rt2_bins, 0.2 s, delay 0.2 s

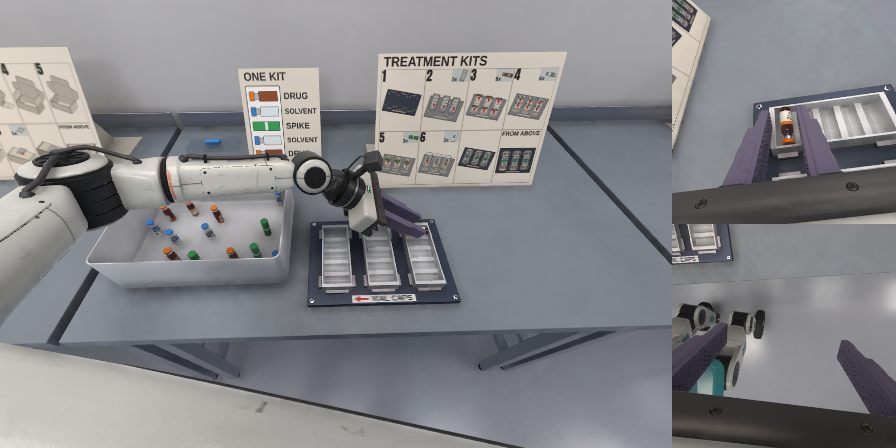R 290 -329 322, 0 0 -100, 0 -100 0, 128. L 507 -94 51, 17 -80 -58, -98 -20 0, 29. Base. Head 10 52. Camera 144 13 488, 60 11 -79, 17 -98 0

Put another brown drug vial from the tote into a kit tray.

0 128 128 128 128 128 128 0 128 128 128 128 128 128 196 128 128 128 128 128
